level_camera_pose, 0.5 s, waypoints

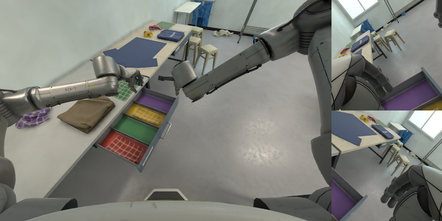R 63 461 509, -4 99 11, 21 -10 97, 36, tips 14 24 134, 25 77 135, 7 77 135, -11 78 131. L -157 458 525, 9 99 8, -36 11 -93, 37, tips 14 -24 134, 25 -77 135, 7 -77 135, -11 -78 131. Base. Head 0 52. Camera 1552, 0 79 62, 100 1 0
R516615377496599511521490597036t500500500i500500500m500500500r500500500 L461614381509599508464511407037t500500500i500500500m500500500r500500500 B500500500 E500500

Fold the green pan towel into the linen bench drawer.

R514615377497599511522490597036 L459615381510599508465511407037 B536598480 E499501
